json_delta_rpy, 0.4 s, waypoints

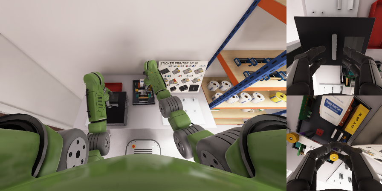R 586 -48 111, 0 0 -100, 54 -84 0, 0, tips 18 -4 145, 18 6 145, -18 16 146, -18 -18 146. L 413 254 181, 0 0 -100, 100 0 0, 46, tips 18 31 147, 18 -31 146, -18 -31 147, -18 31 146. Base. Head 0 60. Camera 101 1 821, 50 0 -87, 0 -100 0

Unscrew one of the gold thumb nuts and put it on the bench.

{"right": {"position": {"x": -4.0, "y": 3.6, "z": -0.9}, "rotation": {"roll": 0.4, "pitch": 0.0, "yaw": 13.6}, "thumb": {"thumb_x": 0.0, "thumb_y": 24.2, "thumb_z": -15.2}, "index": {"index_x": 0.0, "index_y": -35.4, "index_z": -25.5}, "middle": {"middle_x": 0.0, "middle_y": -38.6, "middle_z": -23.5}, "ring": {"ring_x": 0.0, "ring_y": 38.5, "ring_z": -22.5}}, "left": {"position": {"x": -0.3, "y": -0.1, "z": 0.2}, "rotation": {"roll": 0.0, "pitch": 0.1, "yaw": 0.0}, "grip": 0.37, "thumb": {"thumb_x": 0.0, "thumb_y": 0.2, "thumb_z": 0.0}, "index": {"index_x": 0.0, "index_y": -0.9, "index_z": -0.2}, "middle": {"middle_x": 0.0, "middle_y": -0.6, "middle_z": -0.3}, "ring": {"ring_x": 0.0, "ring_y": 0.3, "ring_z": -0.2}}}
